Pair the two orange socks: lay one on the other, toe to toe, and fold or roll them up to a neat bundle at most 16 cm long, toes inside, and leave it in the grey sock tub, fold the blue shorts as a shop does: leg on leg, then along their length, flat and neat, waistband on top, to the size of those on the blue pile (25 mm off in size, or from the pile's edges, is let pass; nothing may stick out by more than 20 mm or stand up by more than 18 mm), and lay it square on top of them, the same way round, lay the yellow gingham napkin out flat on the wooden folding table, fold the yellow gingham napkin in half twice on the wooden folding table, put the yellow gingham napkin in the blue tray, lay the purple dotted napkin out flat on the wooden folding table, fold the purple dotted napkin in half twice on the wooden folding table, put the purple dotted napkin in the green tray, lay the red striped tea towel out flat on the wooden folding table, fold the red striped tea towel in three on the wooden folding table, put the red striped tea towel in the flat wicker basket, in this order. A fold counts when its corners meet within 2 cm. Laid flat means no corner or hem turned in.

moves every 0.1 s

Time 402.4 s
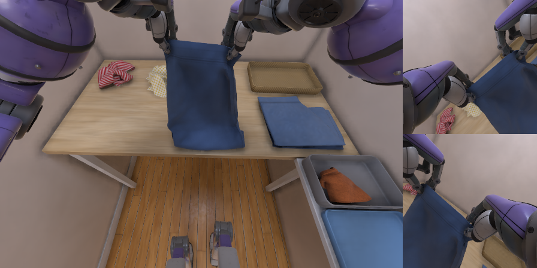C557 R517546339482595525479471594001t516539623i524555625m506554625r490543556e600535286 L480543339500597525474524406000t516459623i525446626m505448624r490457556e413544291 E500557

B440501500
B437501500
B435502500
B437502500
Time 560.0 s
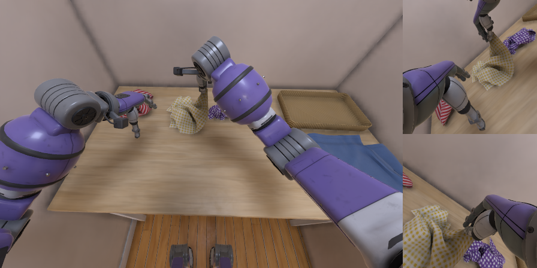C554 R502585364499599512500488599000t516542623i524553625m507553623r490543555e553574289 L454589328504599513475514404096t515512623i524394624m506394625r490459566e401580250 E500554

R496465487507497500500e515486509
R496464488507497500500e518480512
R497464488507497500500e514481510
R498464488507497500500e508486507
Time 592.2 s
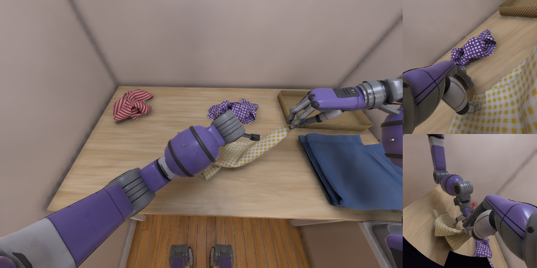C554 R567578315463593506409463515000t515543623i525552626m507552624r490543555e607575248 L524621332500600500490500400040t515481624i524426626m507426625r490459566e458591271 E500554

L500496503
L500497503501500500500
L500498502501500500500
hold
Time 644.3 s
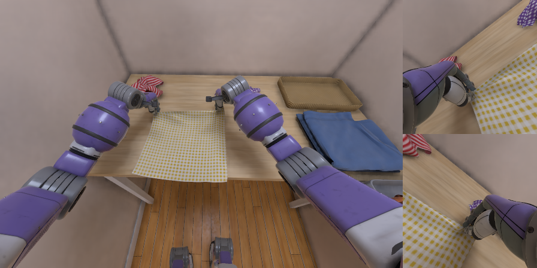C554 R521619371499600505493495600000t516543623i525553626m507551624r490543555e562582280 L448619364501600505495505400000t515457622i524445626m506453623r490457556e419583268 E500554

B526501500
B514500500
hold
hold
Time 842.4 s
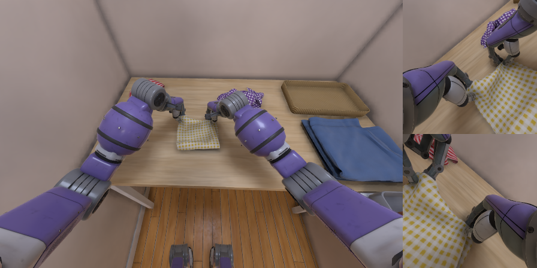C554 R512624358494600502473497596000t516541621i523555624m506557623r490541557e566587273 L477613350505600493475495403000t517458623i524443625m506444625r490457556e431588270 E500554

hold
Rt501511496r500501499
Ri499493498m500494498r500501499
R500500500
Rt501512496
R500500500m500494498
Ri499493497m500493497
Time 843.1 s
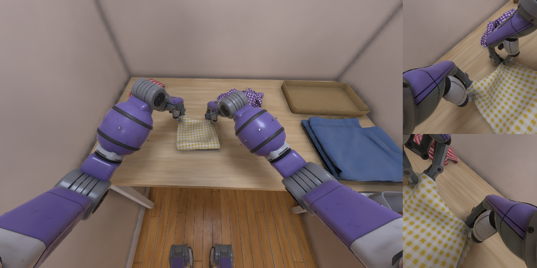C554 R512624358494600502473497596000t516540622i523554624m506556624r490543556e566587274 L477613350505600493475495403000t517458623i524443625m506444625r490457556e431588270 E500554

R500500500t501513495i499492497
hold
R500500500
hold
hold
hold
hold
hold
hold
hold
Rt501514495
hold
hold
Ri498492497m499492497
hold
hold
Ri498491497m500492496
hold
Rt501515494
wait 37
R500499499
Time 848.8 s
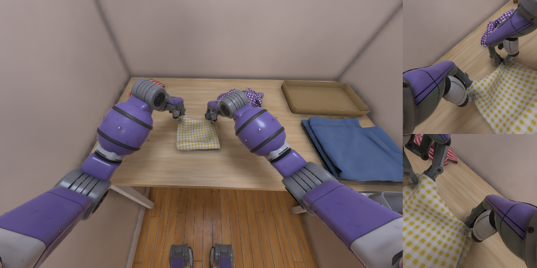C554 R512624358494600502473497596000t516540623i523554625m506555625r490543556e566587274 L477613350505600493475495403000t517458623i524443625m506444625r490457556e431588270 E500554

R501497497
R501494496
R501492495
R502491495
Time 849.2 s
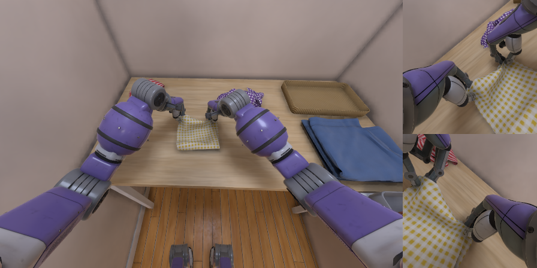C554 R512621356494600502473497596000t516540623i523554625m506555624r490543556e567587273 L477613350505600493475495403000t517458623i524443625m506444625r490457556e431588270 E500554

R502491494
R502492493
R503493493
R503493493
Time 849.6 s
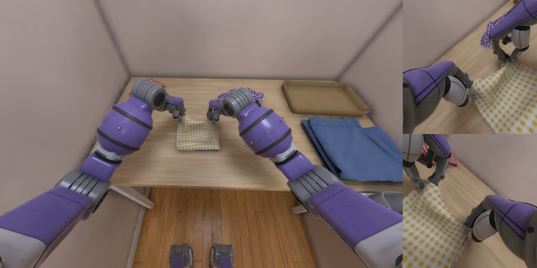C554 R513618353494600502473496596000t516540623i523554625m506555624r490543556e569587272 L477613350505600493475495403000t517458623i524443625m506444625r490457556e431588270 E500554

R502493492
R502493492
R503494493
R503495494
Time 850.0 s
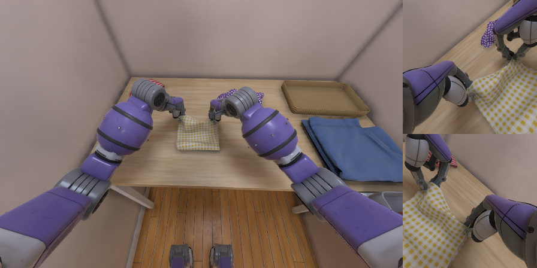C554 R514615350494600502473496596000t516540623i523554625m506555624r490543556e571588270 L477613350506600493475495403000t517458623i524443625m506444625r490457556e431588270 E500554

R502496496
hold
hold
R500500500
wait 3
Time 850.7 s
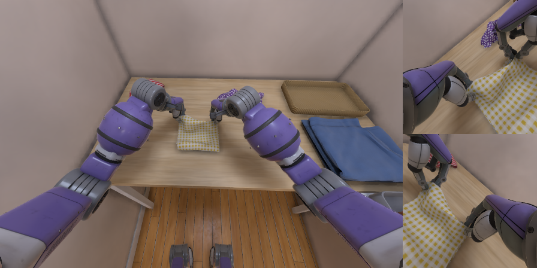C554 R515614349494600502473497596000t516540623i523554625m506555624r490543556e572588270 L477613350505600493475495403000t517458623i524443625m506444625r490457556e431588270 E500554

R500498497 L500498497501500500500
R500496494501500500500 L500496494502500500500
R501493491502500501500 L500494491503500499500
R502492488503500501500 L500493488504500499500
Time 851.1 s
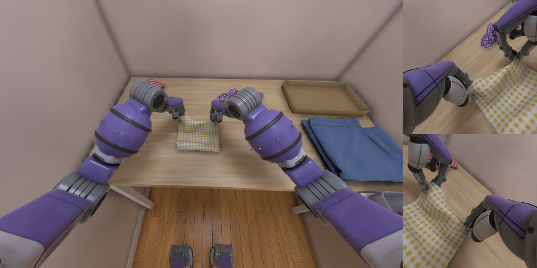C554 R515612347493600503473495596000t516540623i523554625m506555624r490543556e573588268 L478611347506600496475497403000t517458623i524443625m506444625r490457556e430589268 E500554

R502491487503500501500 L500492487504500499500
R501491486502500501500 L500492487504500499500
R501491487502500501500 L500492487504500499500
R501491487502500501500 L500492487504500499500
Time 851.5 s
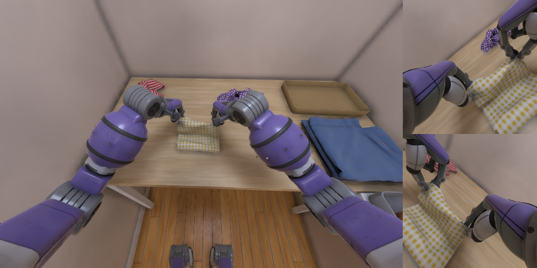C554 R516608341491599507473491596000t516540623i523554625m506555624r490543556e576590264 L478608342507600502475504403000t517458623i524443625m506444625r490457556e427591262 E500554

R500492486502500502500 L500492487504500499500
R501493486503500502500 L500493486504500498500
R501494485504500501500 L500494485505501498500
R501495484504500501500 L501495484505501499500
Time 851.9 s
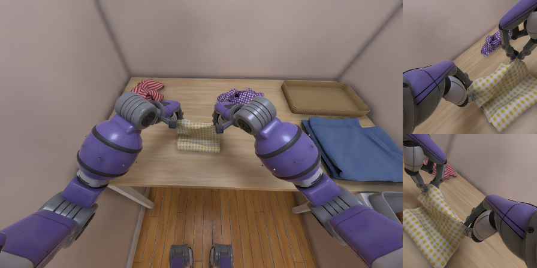C554 R516605335489599512474485595000t516540623i523554625m506555624r490543556e579591260 L478605336510599509475512404000t517458623i524443625m506444625r490457556e424593256 E500554

R500496484503500501500 L500496484505500499500
R501495485504500501500 L500496484505500499500
R501496485504500501500e509501488 L500496484505500499500
R501496485504500501500 L500496484505500498500
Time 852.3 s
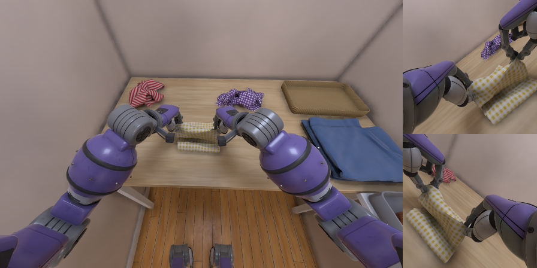C554 R516603329487598518474479594000t516540623i523554625m506555624r490543556e582592254 L478603330511598517475519405000t517458623i524443625m506444625r490457556e421595249 E500554

R501497488503500501500 L500497487504500498500
R500498491502500501500 L500498491503500499500
R500499496 L500499496
hold
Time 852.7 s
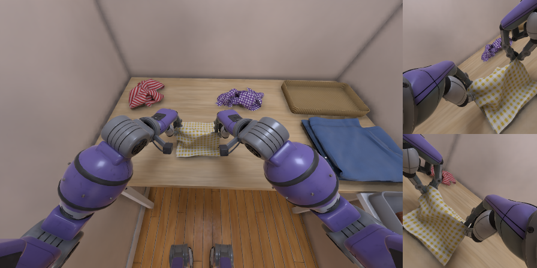C554 R516602325486597521474476594000t516540623i523554625m506555624r490543556e584593250 L478601326513597522476524406000t517458623i524443625m506444625r490457556e420595244 E500554

R500500500
hold
hold
hold
hold
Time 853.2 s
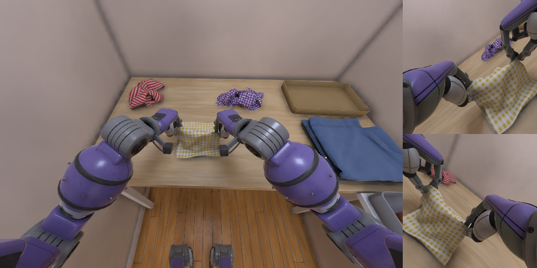C554 R516602325486597521474476594000t516540623i523554625m506555624r490543556e584593250 L478601326513597521475524406000t517458623i524443625m506444625r490457556e420595244 E500554

R501500499
hold
hold
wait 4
R500501503499500500500 L500501502
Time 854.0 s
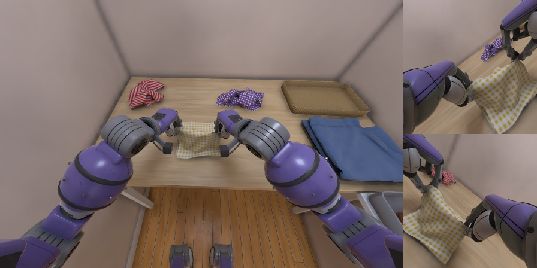C554 R517602324486597521474476594000t516540623i523554625m506555624r490543556e584593250 L478601326513597521475524406000t517458623i524443625m506444625r490457556e420595244 E500554

R500502505498500499500 L500502504498500501500
R500503508497500499500 L500504507497500501500
R500505510496500499500 L500505509496500501500
R500505511496500499500 L500505510496500501500
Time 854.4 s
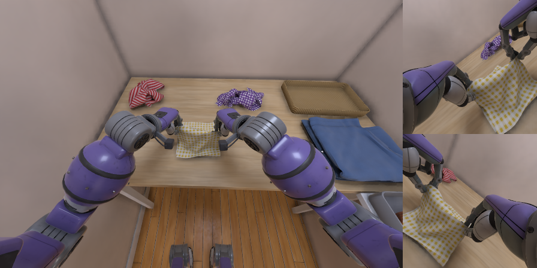C554 R517603327488598517474480594000t516540623i523554625m506555624r490543556e583592253 L478603328512598518475520405000t517458623i524443625m506444625r490457556e421595247 E500554

R500505511496500499500 L499505510495500501500
R500504511496500499500 L499505510495500501500
R500504511495500499500 L500504510496500501500
R500505511495500499500 L501505510496500501500
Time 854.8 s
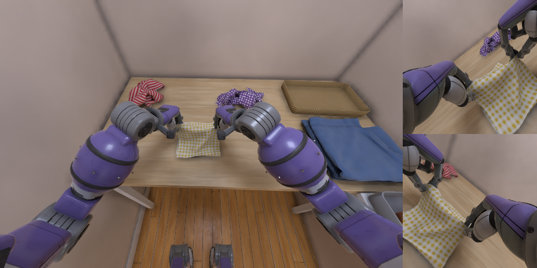C554 R517605332489599510474487596000t516540623i523554625m506555624r490543556e581591258 L478605332510599511475513404000t517458623i524443625m506444625r490457556e423594253 E500554

R500505511496500499500 L500505510496500501500
R500505511496500499500 L500505510496500501500
R500505510496500499500 L500505510496500502500
R501506510497500499500 L500506509495500502500
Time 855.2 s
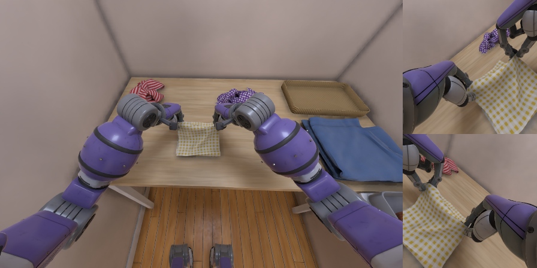C554 R517607336491600504473494596000t516540623i523554625m506555624r490543556e578590263 L478607336508600505475507403000t517458623i524443625m506444625r490457556e425593258 E500554

R501507510497500499500 L500507509495500501500
R500508509497500499500 L500508509496500501500
R500508508497500499500 L499508508496500501500
R500508508497500499500 L500507508496500501500
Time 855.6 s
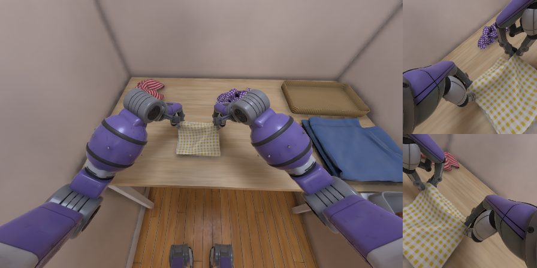C554 R517611340492600499473499596000t516540623i523554625m506555624r490543556e576589266 L478611340507600497475499403000t517458623i524443625m506444625r490457556e427591262 E500554

R500508508497500499500 L500507508495500501500
R500508509497500499500 L500508508495500501500
R501508509497500499500 L500508508496500502500
R501508508497500499500 L501509508496500502500
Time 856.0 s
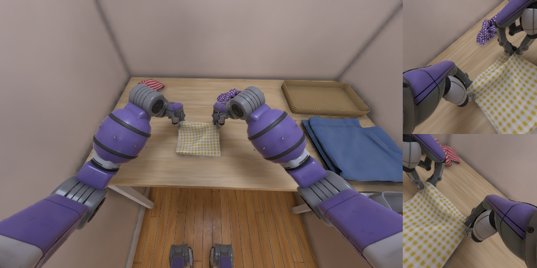C554 R517614344494600494473504596000t516540623i523554625m506555624r490543556e574588269 L478614343505599490475492404000t517458623i524443625m506444625r490457556e429590266 E500554

R500509507497500499500 L501509507496500501500
R499509508 L500509506496500501500
R500509507498500500500 L500509507496500501500
R500507506 L500508505496500501500
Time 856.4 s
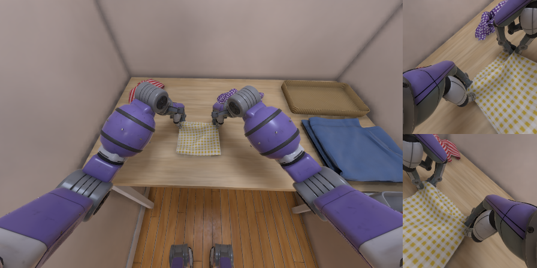C554 R517618347495599491473508596000t516540623i523554625m506555624r490543556e572587271 L478618346503599484475485404000t517458623i524443625m506444625r490457556e432588270 E500554

R500505504499500499500 L500506504
R500502502
hold
L500500500
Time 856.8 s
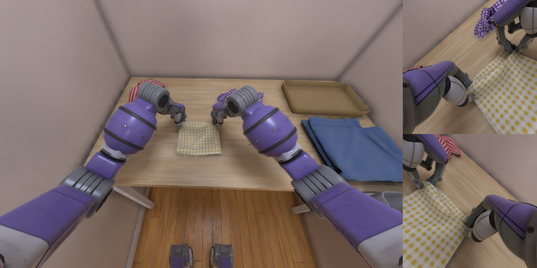C554 R517619348496599490473509596000t516540623i523554625m506555624r490543556e571587272 L478620347502598482475483405000t517458623i524443625m506444625r490457556e433588271 E500554

hold
hold
R500499499503500501500
R500498498506500502500
R501497496509500503500
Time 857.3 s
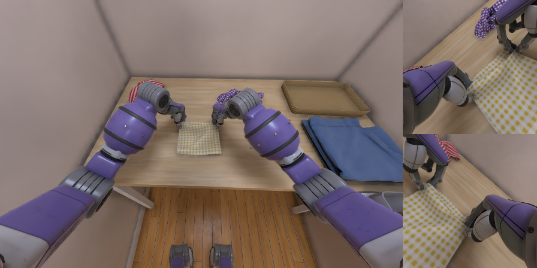C554 R517619347494600496473502596000t516540623i523554625m506555624r490543556e572588270 L478620347502598482475483405000t517458623i524443625m506444625r490457556e433588271 E500554

R501497495511500503500
R501497496512500503500
R500497496512501503500
R500498497512501503500
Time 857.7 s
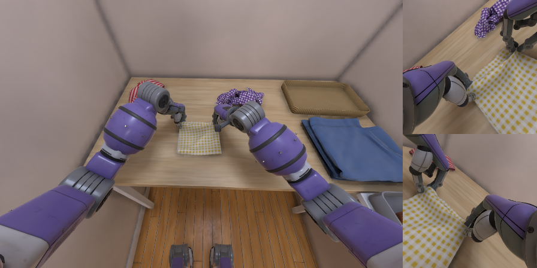C554 R517617346489599513474484595000t516540623i523554625m506555624r490543556e576591262 L478620347503598482475483405000t517458623i524443625m506444625r490457556e433588271 E500554

R500499498513501504500
R501501499513501504500
R501502498513501503500
R501502499512502503500
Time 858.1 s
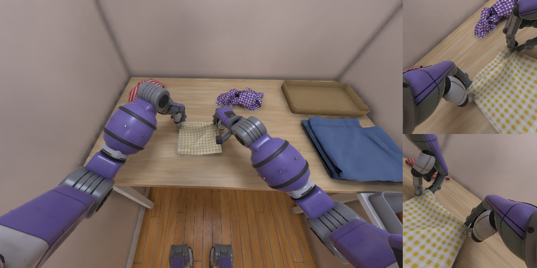C554 R517617346485594532477465591000t516540623i523554625m506555624r490543556e577595253 L478620347503598482475483405000t517458623i524443625m506444625r490457556e433588271 E500554

R500502499513502503500e499507480
R500502499513502503500e497507479
R500502499512501503500
R500502499510501503500
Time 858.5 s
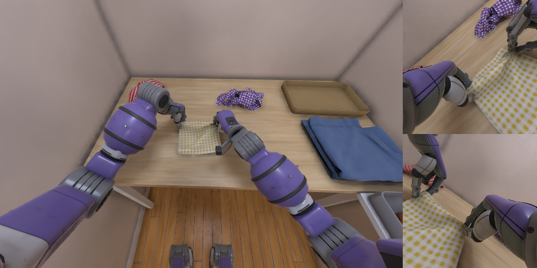C554 R517618347481586548481449584000t516540623i523554625m506555624r490543556e576598244 L478620347502598482475483405000t517458623i524443625m506444625r490457556e433588271 E500554

R500502499507501502500
R501501500504501501500
hold
hold
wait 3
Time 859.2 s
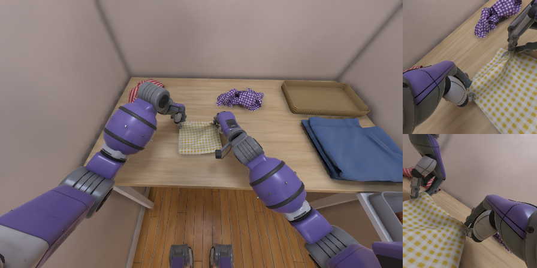C554 R517618347481583553482444581000t516540623i523554625m506555624r490543556e574600241 L478620347502598482475483405000t517458623i524443625m506444625r490457556e433588271 E500554

hold
hold
L500500500499500500500
hold
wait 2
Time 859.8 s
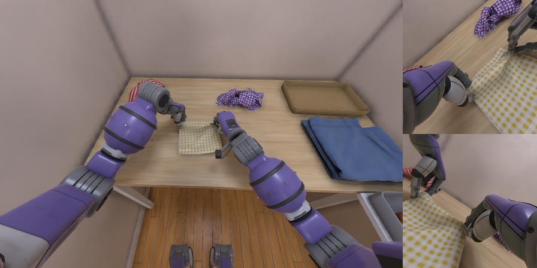C554 R517618347481583553482444581000t516540623i523554625m506555624r490543556e574600241 L478620347502598481475482405000t517458623i524443625m506444625r490457556e433588271 E500554

hold
hold
hold
hold
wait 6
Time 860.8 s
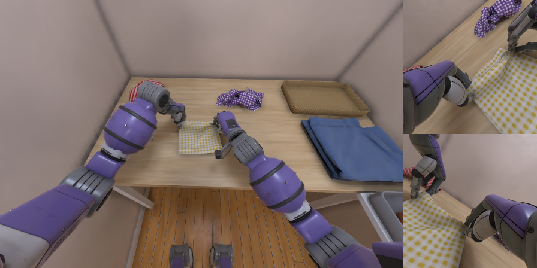C554 R517618347481583553482444581000t516540623i523554625m506555624r490543556e574600241 L478620347502598481475482405000t517458623i524443625m506444625r490457556e433588271 E500554

hold
hold
hold
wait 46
R500502501498500499500 L500502500501500500500
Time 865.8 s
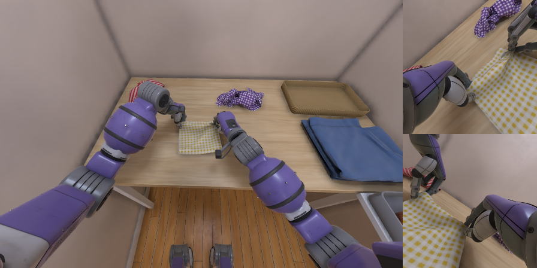C554 R517618347481583553482444581000t516540623i523554625m506555624r490543556e574600241 L478620347503598481475483405000t517458623i524443625m506444625r490457556e433588271 E500554

R500504503495500499500 L500503501502500500500
R499505504494500499500 L500504501502500500500
R499505504494500499500 L500504501503500499500
R499505503494500498500 L500504501503500499500
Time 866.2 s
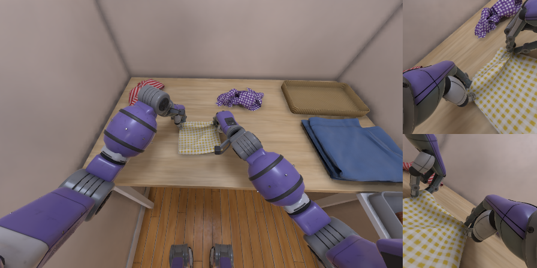C554 R517620348483587545482452586000t516540623i523554625m506555624r490543556e575598245 L478622347503599485475486404000t517458623i524443625m506444625r490457556e433589269 E500554

R500505503495500498500 L500503501502500499500
R500506504495500499500 L500504501502500499500
R500505504495500499500 L500504501
L500502501502500500500
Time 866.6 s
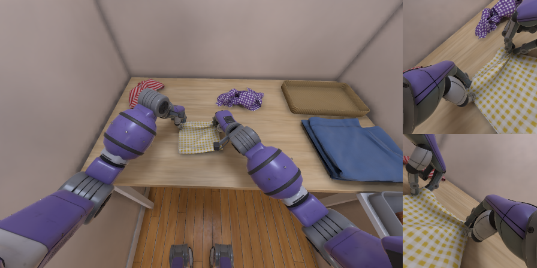C554 R517623349484591539481459589000t516540623i523554625m506555624r490543556e574597249 L478623348504599488475489404000t517458623i524443625m506444625r490457556e432589268 E500554

R500501501498500500500 L500500500501500500500
hold
R500500500
hold
hold
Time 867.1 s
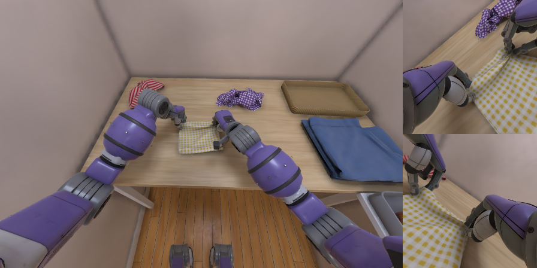C554 R517623349484591538481460589000t516540623i523554625m506555624r490543556e574597250 L478623348504599488475490404000t517458623i524443625m506444625r490457556e432590268 E500554

R500499502t501510496i500495498m500497498r500500501 L501500502502500500500t500491496i498505498m500505497r500501501
R499498505t500493501i501510501m500511501r500498505 L502499505504500499500t499509501i500491500m501491500r500502504
R498497507t499475502i501525501m500521501r500500507 L502499506506500498500t498527502i500477501m501476501r500501505
R498497507t499469502i501529500m500526501r500498508 L502499506507500498500t498532502i500478501m500478501r500502507
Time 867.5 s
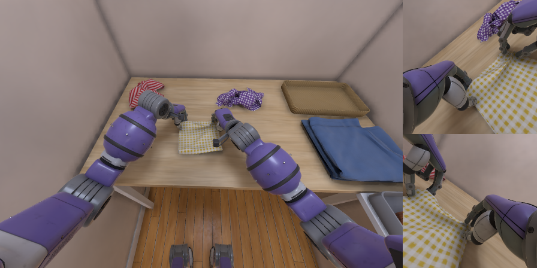C554 R517622352484591538481460589030t515525624i524571626m506570625r490542561e574597251 L478623350506600495475496403032t515474625i524427626m507428626r490458561e432590267 E500554

R498496507i500520499m500519500r500499505 L501499506507500498500i500483500m500482500r500501506
R498497507r500499503 L502498507507500498500i500492499
R499498507t500493500 L502498507507500498500r500500502
R499497507t500495499 L502499507507500498500
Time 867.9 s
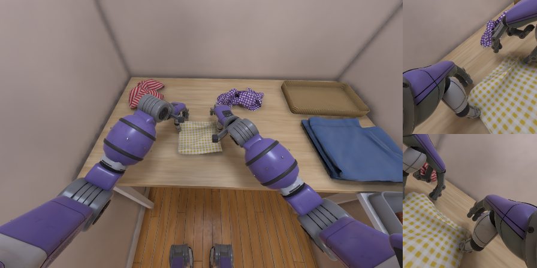C554 R516621355484591538481460589061t515509624i524585625m506584625r490541566e573596254 L479622353509600505474507404060t514490624i524416625m507416625r490460566e432591265 E500554

R499497506 L501499505505500499500
Rt501500500
Rt500502500
hold
Rt500502500i500499500
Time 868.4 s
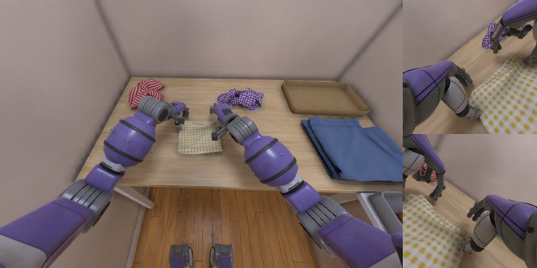C554 R516620356484591538481460589060t515509624i524585625m506584625r490541566e572596256 L479622354509599508475510404060t514491624i524416625m507416625r490460566e432592264 E500554

R500501498t500507500i500493500m500494500
R500503496499502499500t500512500i500488500m500488500
R500503495498503498500t500512500i500488500m500488500
R500503495498503498500t500510500i500488500m500488500
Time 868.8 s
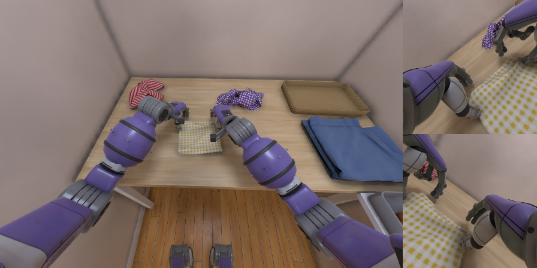C554 R516621354487592537482462591036t515521624i524572625m506572625r490541566e571596255 L479622354509599508475510404060t514491624i524416625m507416625r490460566e432592264 E500554

R500504495498503499500t500509500i500496500m500495500
R500504495498502499500t500501500i500495500m500495500
R500503495498502498500t500502500
R500503495498503498500t500498500i499500500m501500500
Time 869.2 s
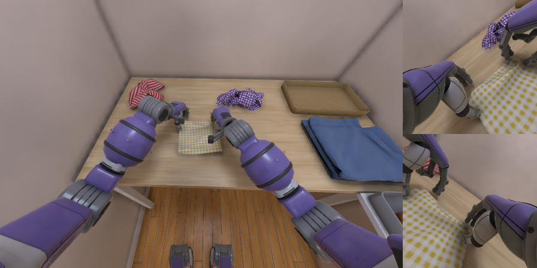C554 R516623352490593534485465592025t515525624i524566625m506566625r490541566e570597253 L479622354509599508475510404060t514491624i524416625m507416625r490460566e432592264 E500554

R500502496t501508499i499497499m500497499r500500499
R499501498499501500500t500501500i500499500m500499500r500499500
Rt500503500i500498500m500498500
Rt501510497i500494499m500494498r500500498
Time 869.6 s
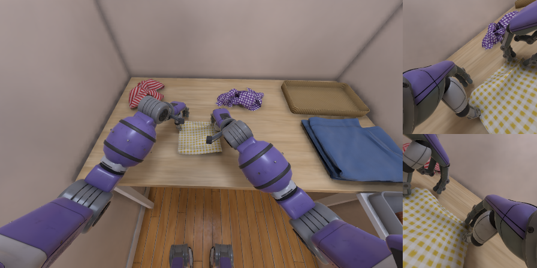C554 R516623351491594533486466593019t515530624i523564625m506564625r490540566e568598253 L479622354509599508475510404060t514491624i524416625m507416625r490460566e432592264 E500554

Rt500501500i500499500m500499500r500501500
Rt499496502i500503501m500502501r500500501
Rt499494502
hold
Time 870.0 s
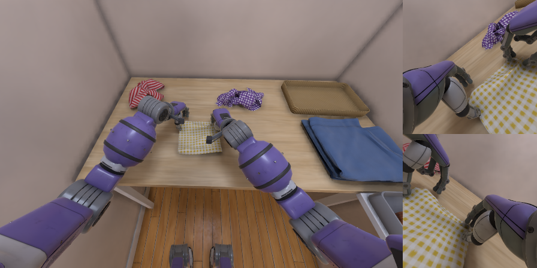C554 R516623351491594533486466593021t515529624i523566626m506565625r490540566e568598253 L479622354509599508475510404060t514491624i524416625m507416625r490460566e432592264 E500554

Rm500501500
Rt500498500
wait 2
R500501501498500499500
R500502501494500499500
R500502502492500499500t500498501
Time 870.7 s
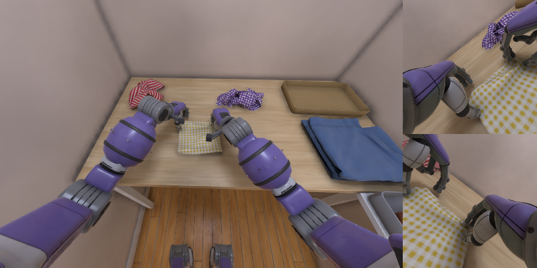C554 R516623351492596528486471595021t515529624i523566626m506565625r490540566e568597254 L479622354509599508475510404060t514491624i524416625m507416625r490460566e432592264 E500554

R500502502491500499500
R500502502491500499500
R500503501491500498500t499497501
R500503501491500498500e499493515
